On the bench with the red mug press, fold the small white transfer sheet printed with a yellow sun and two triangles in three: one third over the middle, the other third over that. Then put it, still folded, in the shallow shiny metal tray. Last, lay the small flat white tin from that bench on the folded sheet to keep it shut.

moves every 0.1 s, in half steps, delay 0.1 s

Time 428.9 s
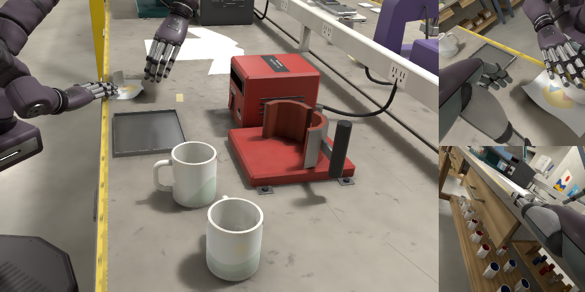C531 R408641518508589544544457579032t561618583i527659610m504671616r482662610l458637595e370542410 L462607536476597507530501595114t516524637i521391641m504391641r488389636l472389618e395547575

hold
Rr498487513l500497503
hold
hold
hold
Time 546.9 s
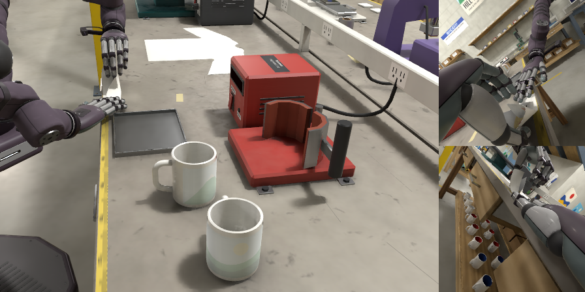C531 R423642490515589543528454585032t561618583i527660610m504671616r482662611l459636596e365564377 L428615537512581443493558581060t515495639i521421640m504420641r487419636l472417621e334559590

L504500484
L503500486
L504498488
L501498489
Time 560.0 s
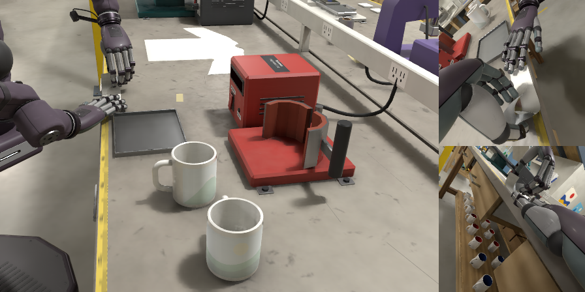C531 R423642490515589543528455585034t561618583i527660609m504674611r482662611l459636596e365564377 L429618539501600497467503594044t515487640i521429640m504429641r488428636l473426621e338527564

Ri500490511 Li501503501m500503501r499503501l499505500
hold
Ll500505500
Li500503501m500503501r499503501l501504500
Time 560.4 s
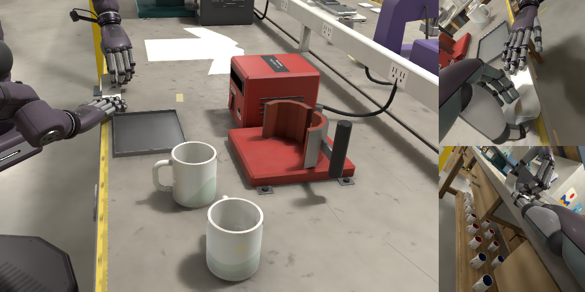C531 R423642490515589543528454585032t561618583i527660609m504671616r482662611l459636596e365564377 L429618539501600497467503594042t515488640i522430641m504432642r487431637l472431621e338527564

Ll501504500
Lm500503500r500503500
Li500504500m500504500r501504500
Li500505499m500504499
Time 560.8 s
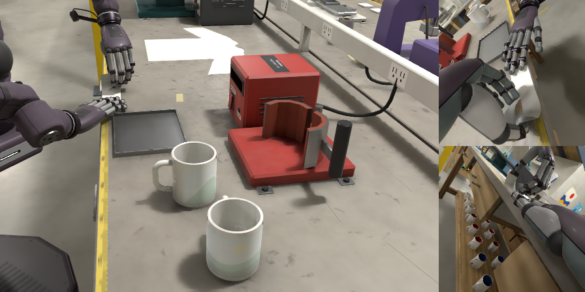C531 R423642490515589543528454585032t561618583i527660609m504671616r482662611l459636596e365564377 L429617539501600497467503594041t515488640i522430643m504435642r486434637l473434621e338527564

Lm500504499r500504500
Ri499489511 Li500505499m500504499r500504499
Lm500504499r500504499
Lm500504500r501504499
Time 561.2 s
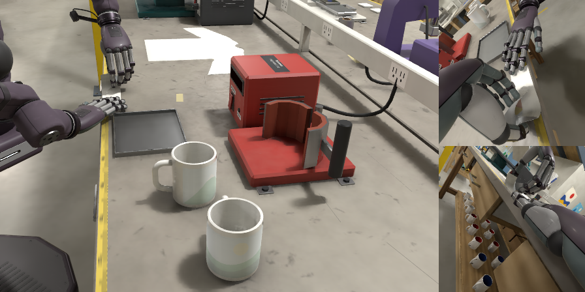C531 R423642490515589543528454585032t561618583i527660610m504671616r482662611l459636596e365564377 L429618539501600497467503594038t515489640i522432642m504441641r487440637l473435621e338527564

Lm500504499r501504499
hold
Ri500489511
hold
L499500502
L498502504
L497504505
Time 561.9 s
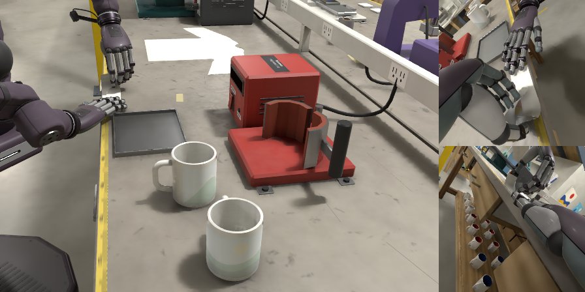C531 R423642490515589543528454585032t561618583i527659610m504671616r482662611l459636596e365564377 L429618539501600497467503594036t515489640i522432642m504444640r488444636l473435621e338527564

L495504504
L495506506
L495506506
L495506506i499504499
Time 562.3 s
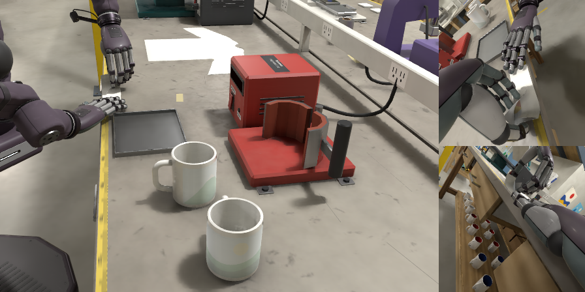C531 R423642490515589543528454585032t561618583i527659610m504671616r482662611l459636596e365564377 L428618540501600497467503594035t514489640i522433642m504444640r488444636l473435621e338527564

L493506505i499504499
L493506505
L493506505i500504500
L493506505
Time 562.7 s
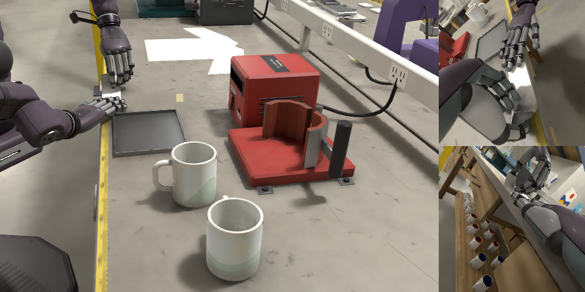C531 R423642490515589543528454585032t561618583i527659610m504671616r482662611l459636596e365564377 L428620541501600497467503594033t515488640i521436641m504444640r488444636l473435621e337527565

L494504503i500504500
Li500504499
L495502502
Li499505499
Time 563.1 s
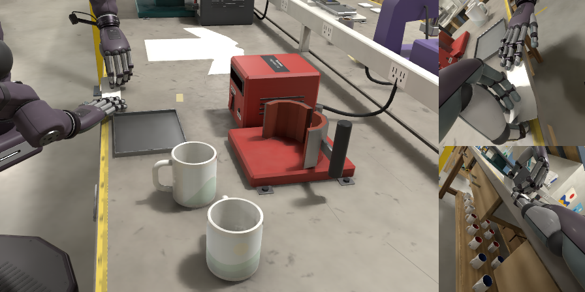C531 R423642490515589543528454585032t561618583i527660610m504671616r482662611l459636596e365564377 L427620542501600497467503594031t515488640i522438642m504444640r488444636l473435621e337527565

Ri500488511
L497502501
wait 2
L497500501501502498500
L497500501499502497500
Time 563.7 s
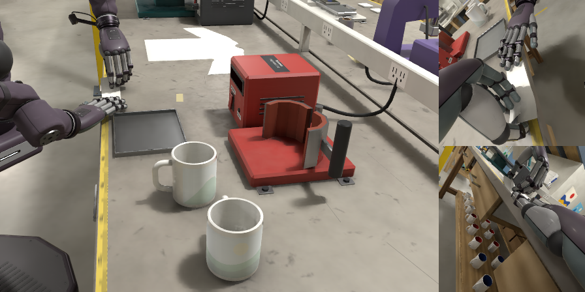C531 R423642490515589543528455585032t561618583i527659609m504671616r482662611l459636596e365564377 L427620542501600497467504594031t515488640i521438642m504444640r488444636l473435621e337528565

Ri499489512 L496498503496504498500
L497498501493506496500
L497494501491506495500
L500492500488508493500
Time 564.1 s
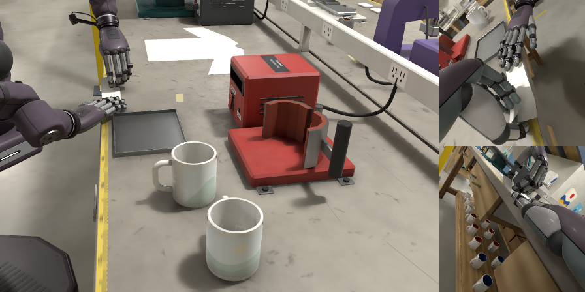C531 R423642490515589543528454585032t561618583i527660610m504671616r482662611l459636596e365564377 L427620542503600494470507595029t515488640i521442641m504444640r488444636l473435621e336529567

L500490500486508493500
L498492499483508493500
L498490499483508493500
L497490501483508493500
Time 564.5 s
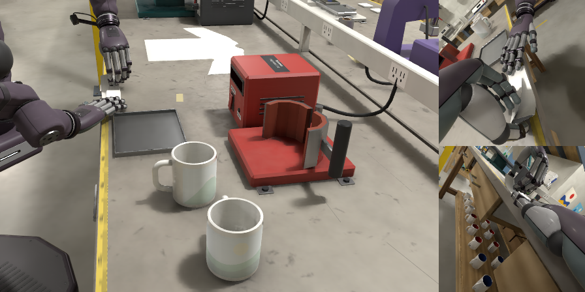C531 R423642490515589543527454585032t561618583i527660610m504671616r482662611l459636596e365564377 L427619542506599487474514595029t515487640i521443641m504444640r488444636l473435621e335532570

L499488502485510494500
L497490501485510494500
Ri500488511 L498490499487508495500
L498492499487506495500
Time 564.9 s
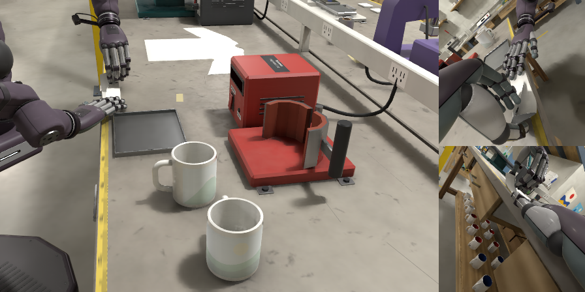C531 R423642490515589543527454585032t561618583i527659610m504671616r482662611l459636596e365564377 L427617542508597477479524595029t515487640i521443641m504444640r488444636l473435621e334538575

L498492499490504497500
L498494499492504498500
hold
hold
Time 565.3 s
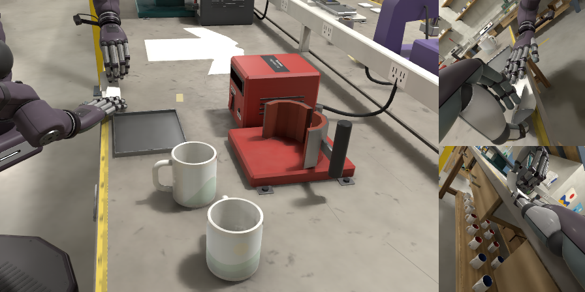C531 R423642490515589543528454585032t561618583i527659610m504671616r482662611l459636596e365564377 L427617542509596472482529594029t515487640i521443641m504444640r488444636l473435621e334540578

hold
hold
L498498499496502498500t500491500i500498500m500496501r500496500l500502500
L496498503494502499500
L497498505490504497500t500492499m500497500
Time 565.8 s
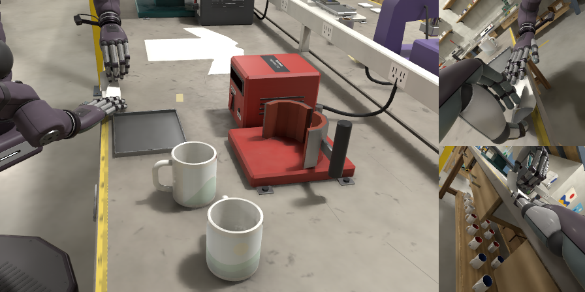C531 R423642490515589543528454585032t561618583i527659610m504671616r482662611l459636596e365564377 L427616542509595471483530594025t515481640i521441641m504441641r488441636l473436621e334541578

Ri500489512 L495498509488506496500i500503499m500502499r500505500l500507500
L496498507488506496500t501494499i500506499m500504499r500509500l500510500
L496496507490504497500t501494499i500506498m500504499
hold
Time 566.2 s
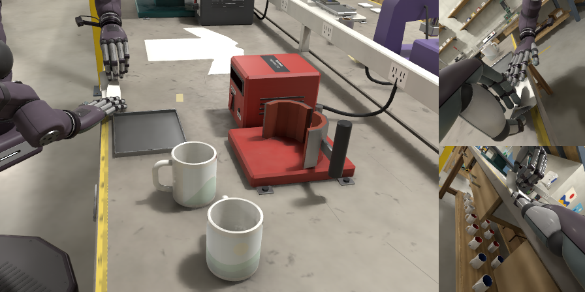C531 R423642490515589543528454585032t561618583i527660610m504671616r482662611l459636596e365564377 L427616543510593465486536592014t515474639i521446640m504444640r488448636l473445621e333545581

Lt500499500i500502500m500502500r500502500l500502499
Lt500501501i500500501
Lr500502500l500502500
Li500501500m500501500r500502500l500502500
Ri499488511 Lm500502500r500502500l500502500
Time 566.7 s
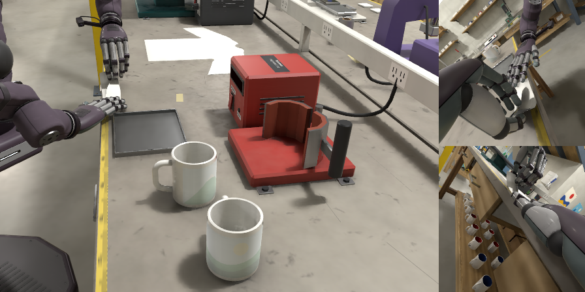C531 R423642490515589543528454584032t561618583i527659610m504671616r482662611l459636596e365564377 L427616543510593464486537592012t516474639i521447640m504447640r488451636l473449621e333546582

Lr500502500l500502500
hold
hold
Ri500489511 Lr500501500l500501500
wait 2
L498498499498500499500
L498498499496500498500
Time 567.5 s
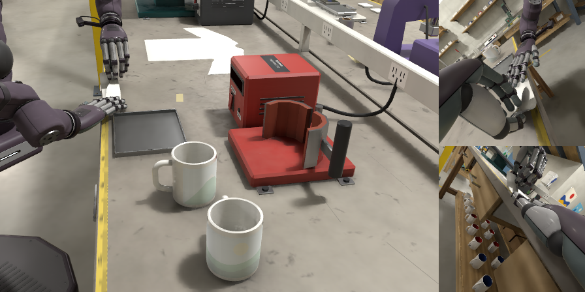C531 R423642490515589543528454585032t561618583i527659610m504671616r482662611l459636596e365564377 L427616543510593464486537592011t516474640i521448640m504448640r488453636l473451621e333546582

L496498498492500498500t499500500
L496496498490500497500
L496496498486500497500
L498494499484500496500
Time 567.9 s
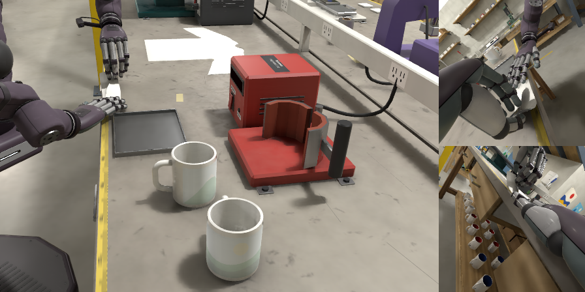C531 R423642490515589543528454585032t561618583i527659610m504671616r482662611l459636596e365564377 L426616543511591460486541590011t515474640i521448640m504448640r488453636l473451621e332548583

L497494496482500495500i500501501
L497494496482500495500
L496494495482500495500m500501501
L495494497482502495500t500499500r500501500l500501500
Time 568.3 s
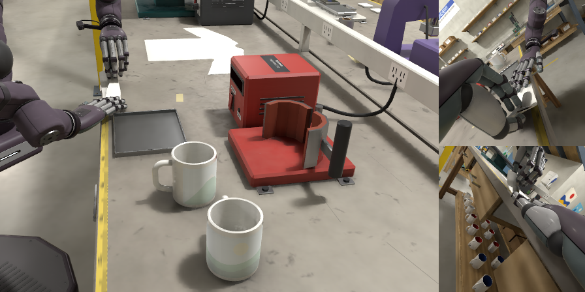C531 R423642490515589543528454585032t561618583i527659610m504671616r482662611l459636596e365564377 L426615542513587452487549586011t515474640i521449641m504448640r488453636l473451621e331553586

L496492495482502495500
L497490496482502495500i500501500m500501500
L498490495484502496500t500499500m500501500r500501500l500501500
L498490495486502497500
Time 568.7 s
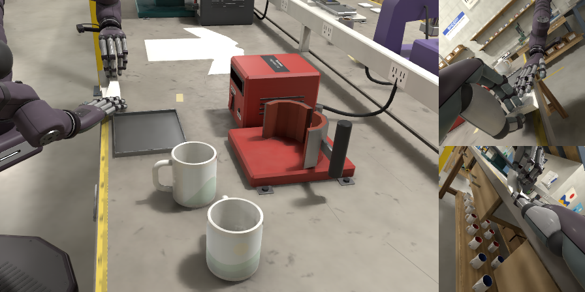C531 R423642490515589543528454585032t561618583i527659610m504671616r482662611l459636596e365564377 L426614541515582444490557581009t515473640i521449641m504449641r488454636l473452621e330558589

L498492495488502498500t500499500i500501500m500501500r500501500l500501500
Lt500499500r500501500l500501500
L499496497i500501500m500501500
L498496499498500499500t500499500r500501500l500501500
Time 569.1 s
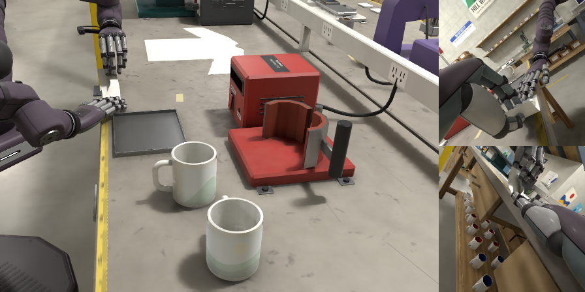C531 R423642490515589543528454585032t561618583i527659610m504671616r482662611l459636596e365564377 L426613541515578439491562578007t515472640i521450641m504450641r488456636l473453621e330561590

Lt500499500i500501500m500501500
L498498499r500501500
Lt500499500l500501500
Li500501500m500501500
Lt500497499i500502499
Lt501493499i500504498m500503499r500501500
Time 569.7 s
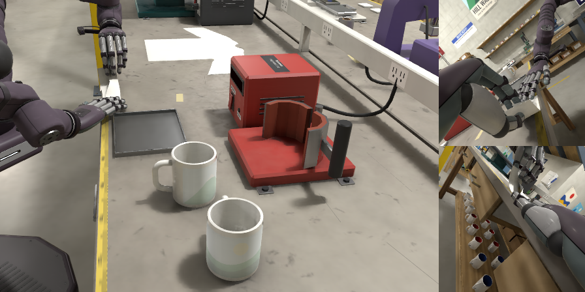C531 R423642490515589543528454585032t561618583i527659610m504671616r482662611l459636596e365564377 L426613541515578439491563577005t515471640i521451641m504452641r488457636l473455621e330561590

Lt501489497i500506497m500504498
Lt501488497i499506497
Lm500504498
Li499506498
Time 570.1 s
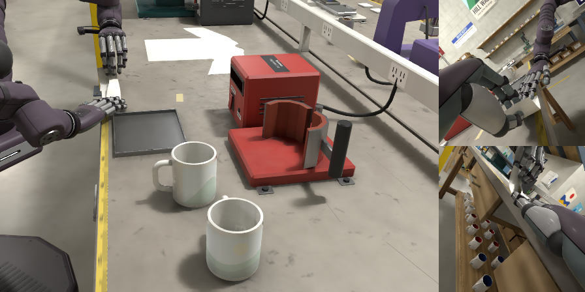C531 R423642490515589543528454585032t561618583i527659610m504671616r482662611l459636596e365564377 L426613541515578439491563577001t515469639i521453640m504453640r488458636l473455621e330561590

hold
Ri500489512
Lt501489497
hold
hold
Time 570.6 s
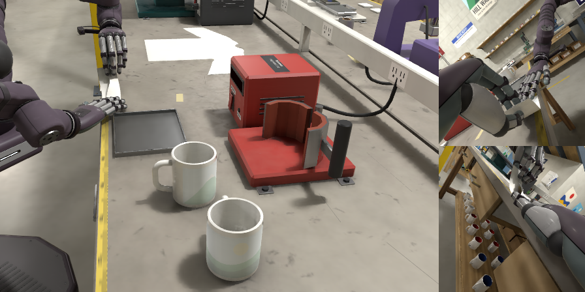C531 R423642490515589543528454584032t561618583i527660610m504671616r482662611l459636596e365564376 L426612541515578439491563577000t515468639i521454640m504453640r488458636l473455621e330561590

R498500499 L500494496
R498494499 L499486493
R496488498i500489511 L501478489
R496484495i500490509 L500470487
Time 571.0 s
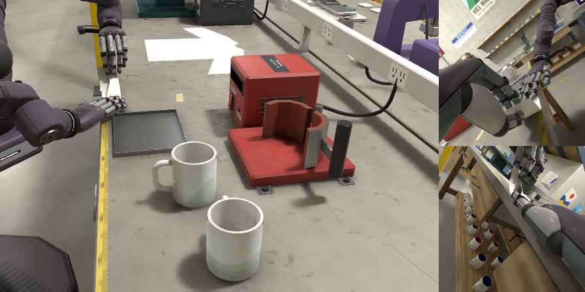C531 R423641490515589543528455585031t561618583i527657613m504671616r482662611l459636596e364563377 L426611540515578439491563577000t515468639i521454640m504453640r488458636l473455621e330561590

R493478487 L503464486
R491472479i500494505 L507456486
R488462467i500497502 L513446489i499506498
R486454461i500500499 L515440492t501489497e512474490
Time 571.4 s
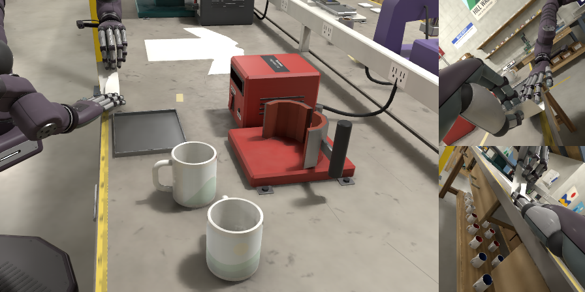C531 R422637488514590541528456586027t561618583i527650619m504671616r482662611l459636596e361560375 L427605538515578439491563577000t515468639i521454640m504453640r488458636l473455621e330558588

R490460468i500507493 L513452493
Lm501504499
Ri500506495
Ri500504497
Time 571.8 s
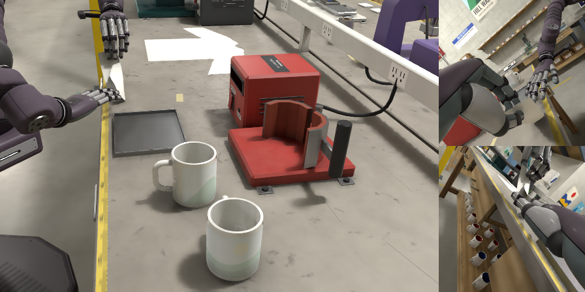C531 R421633484514590541528457586031t561618583i527657612m504671616r482662611l459636596e357559372 L429600538515578439491563577000t515468639i520454641m504454640r488458636l473455621e331555587

Ri500502498 L498496499t501488497
R498498499
Ri500500499 Li500507497
Ri500500499 Lm500504498
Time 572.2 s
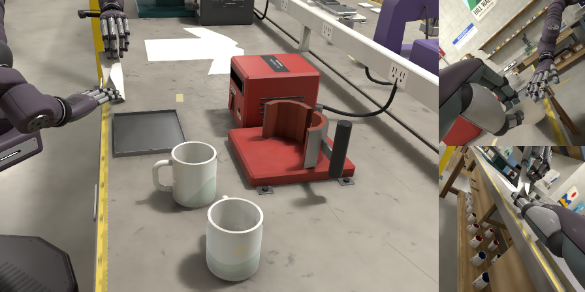C531 R421632484514590541528457586032t561618583i527659610m504671616r482662611l459636596e357559372 L429599538515578439491563577000t515468640i521454641m504454641r488458636l473455621e331555587

R496498498 L500496500
R495496493497498501500 L500490500
R493492487495498502500 L502482501
R490488481494498503500 L505472503
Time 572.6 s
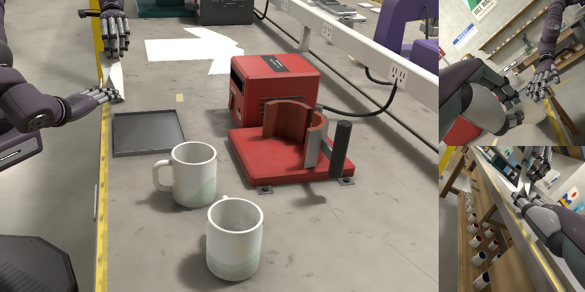C531 R420632483514590540528457586032t561618583i527659610m504671616r482662611l459636596e357559372 L429599538515578439491563577000t516468640i522454641m504454641r488458636l473455621e331555587

R486486475492498503500 L512464502
R484484469489498503500 L523458499
R485482465488498505500 L532458490500502500500
R489482460486498504500 L540464480
